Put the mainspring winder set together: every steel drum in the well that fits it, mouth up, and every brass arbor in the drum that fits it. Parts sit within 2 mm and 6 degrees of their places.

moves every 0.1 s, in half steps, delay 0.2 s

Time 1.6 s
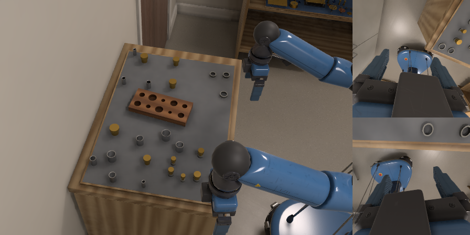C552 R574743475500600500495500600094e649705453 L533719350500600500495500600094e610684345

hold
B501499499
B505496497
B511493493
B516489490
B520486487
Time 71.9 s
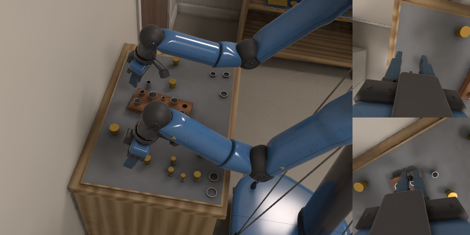C552 R476748482473595513544501590015e569712482 L476744403466594505516500599041e567723388

R531524458503496505500
R516528479
R507520492501498502500
hold
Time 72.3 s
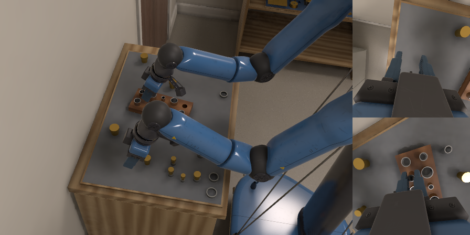C552 R486752469467593515541500591015e581721477 L476744403466594505516500599041e567723388

hold
hold
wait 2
R500500500
hold
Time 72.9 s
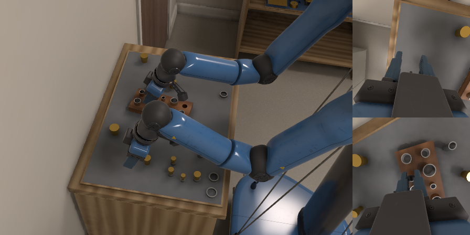C552 R486754468466593515540500591015e581721477 L476744403466594505516500599041e567723388

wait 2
R501504497
R501510497502502499500
R504508498
R504504498
R502504499498500496500
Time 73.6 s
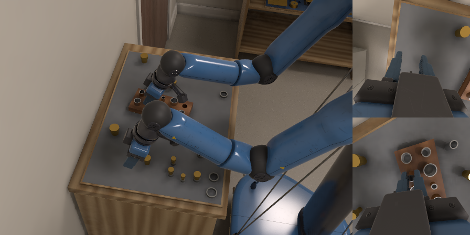C552 R487756468467593516541499591015e581721476 L476744403466594505516500599041e567723388

R498504501496498491500
R498508501495488489500
R498510501497478488500
R500512500497472488500
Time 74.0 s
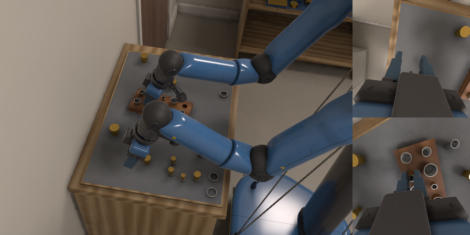C552 R486756468470595513540500592015e580720476 L476744403466594505516500599041e567723388

R500512500497474488500
R500508500497484495500
R500502500499496498500
hold
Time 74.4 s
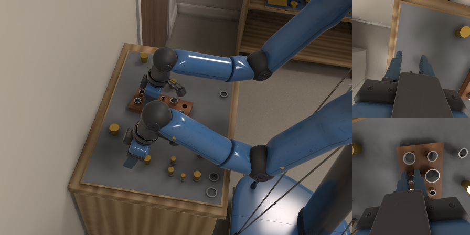C552 R486759468477597506522499598015e577719478 L476744403466594505516500599041e567724388

hold
R502500499500500500515
R502500499500500500506
hold
hold
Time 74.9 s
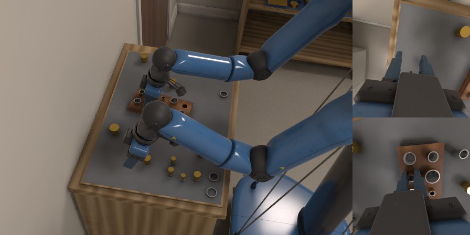C552 R486759468477597506521499598015e577718478 L476744403466594505516500599041e567723388

hold
hold
R498494501
R499472507
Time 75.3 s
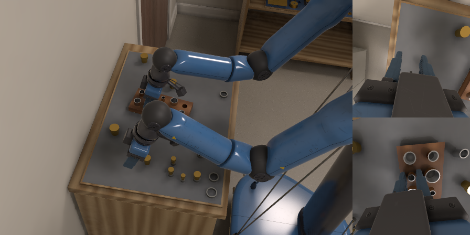C552 R486759468477597506521499598021e577719478 L476744403466594505516500599041e567723388

R499452521
R499458556500510500500
R498478590500520500510
R495496603500524500500
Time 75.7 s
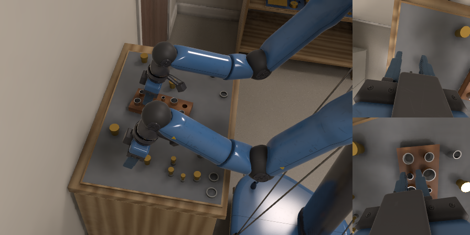C552 R486753471477597506522500598021e576718480 L476744403466594505516500599041e567723388

R495506598500526500500
R497518575500526500500
R499526547500522500500
R500518522501512502500
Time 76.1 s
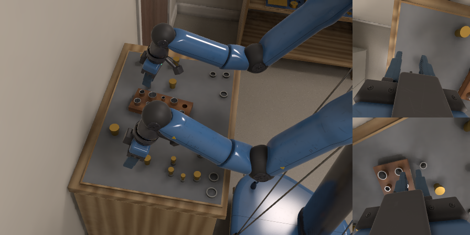C552 R485752493478597510540500592026e575717488 L476744403466594505516500599041e567723388

hold
hold
R500498500500500500500
hold
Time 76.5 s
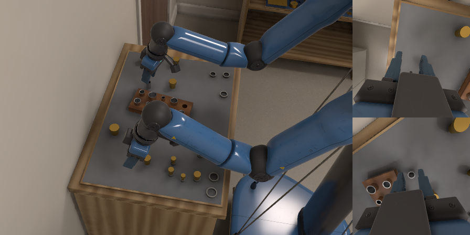C552 R485756497478597511547500588031e575718489 L476744403466594505516500599041e567723388

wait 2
R502514499
R501530497
R501532497
R500524500
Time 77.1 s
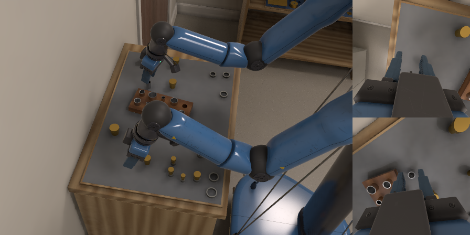C552 R485758497478597511547500588031e576718489 L476744403466594505516500599041e567724388

R500514500
hold
hold
R500498500500500500479
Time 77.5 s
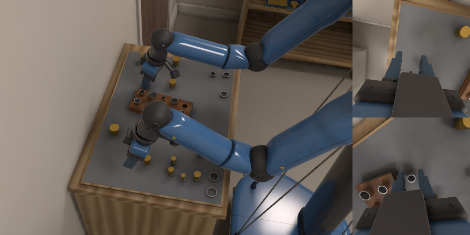C552 R485762497478597511547500588031e576719489 L476744403466594505516500599041e567723388

hold
hold
hold
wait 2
R502494499
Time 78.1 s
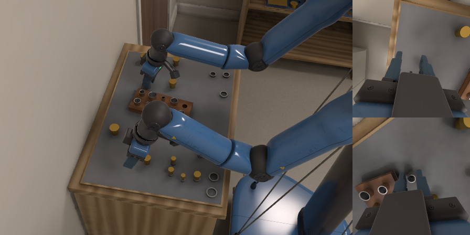C552 R485762497478597511547500588017e576719489 L476744403466594505516500599041e567723388

R504474498
R508454494
R527442478501498502500
R550444460502498504500
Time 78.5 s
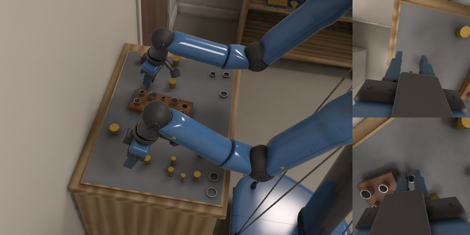C552 R485759497478597511547500588017e576719488 L476744403466594505516500599041e567723388

R568462444503498505500
R579482434503496505500
R585496432504496505500
R583502433503496505500
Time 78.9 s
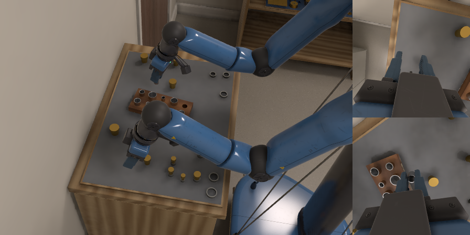C552 R497749487474596512545501589017e587725484 L476744403466594505516500599041e567723388

R575508439503496505500
R564516449503496505500
R543526465503496505500
R523530480503496505500
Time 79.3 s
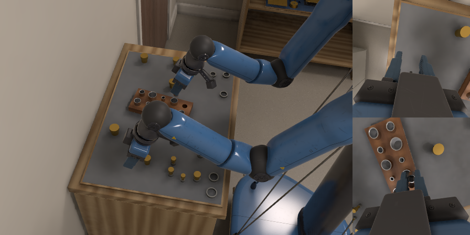C552 R513749473469594514543500590017e602731481 L476744403466594505516500599041e567723388

R509520491
hold
hold
hold
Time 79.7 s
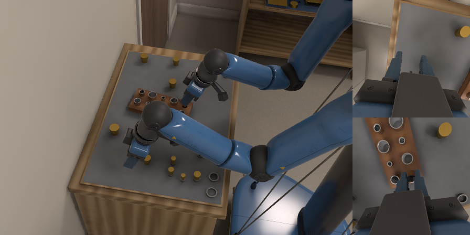C552 R518754469466593515541500591017e607733481 L476744403466594505516500599041e567723388

hold
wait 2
R501506502
R501510502
R503510501
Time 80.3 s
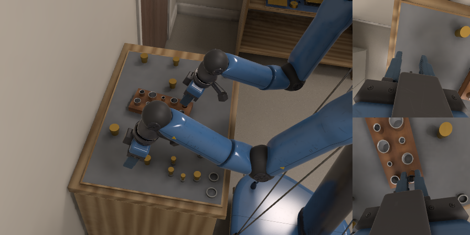C552 R518754469466593515541500591017e607733481 L476744403466594505516500599041e567723388

R504506498497500499500
R502502499496500495500
R498502501496498491500
R498504501497488490500
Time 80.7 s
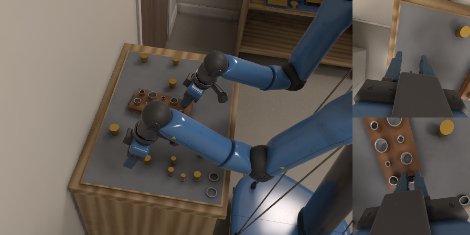C552 R518756469467593514541501591017e608733481 L476744403466594505516500599041e567723388

R498508501497478490500
R498512501497474488500
R498514501497476488500
R500508500499484494500
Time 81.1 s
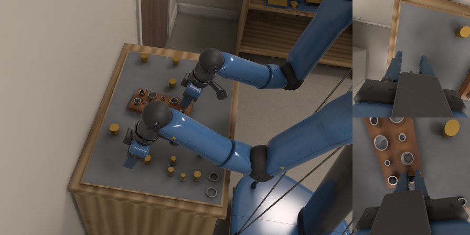C552 R518757469472596509533501595017e606732482 L476744403466594505516500599041e567724388

R500502500
R500500500500500500500
hold
R500500500500500500515
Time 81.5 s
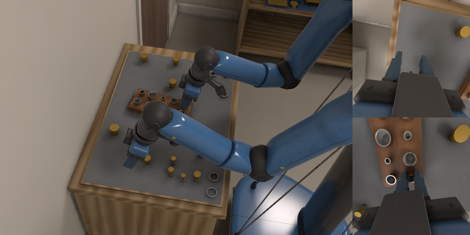C552 R518759469477597505521500598017e604732482 L476744403466594505516500599041e567723388

R500500500500500500506
hold
hold
R500496500
R498474505
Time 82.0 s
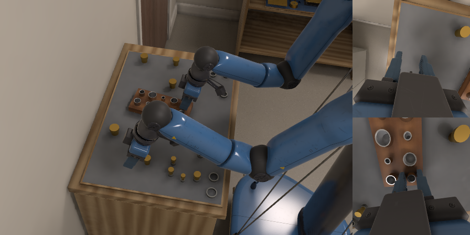C552 R518759469477597504521501598032e604732482 L476744403466594505516500599041e567724388

R492452515
R474458542
R455478571500502500520
R445492587500504500500
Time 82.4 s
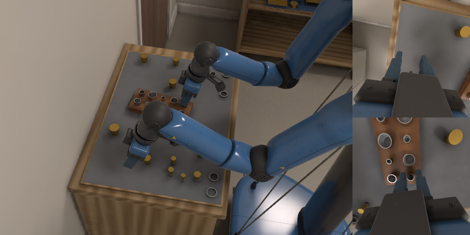C552 R516753472476597504521501598023e599731483 L476744403466594505516500599041e567723388

R444498590500506500500
R446498589
R446498589501504502500
R446498589503506501500
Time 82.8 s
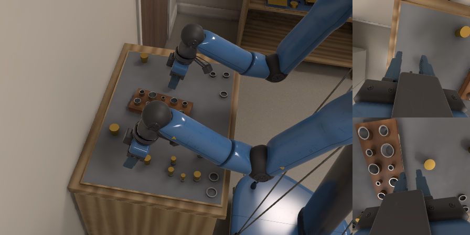C552 R506751488477597505524501597023e592728487 L476744403466594505516500599041e567724388

R443498588
R443498588501504502500
R445500587501504502500
R447502584501504502500
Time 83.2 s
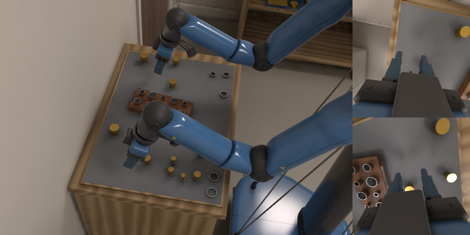C552 R494751508477597506526500596043e581722494 L476744403466594505516500599041e567724388

R453506577501504502500
R464516558500504500500
R476524538500504500500
R488516517
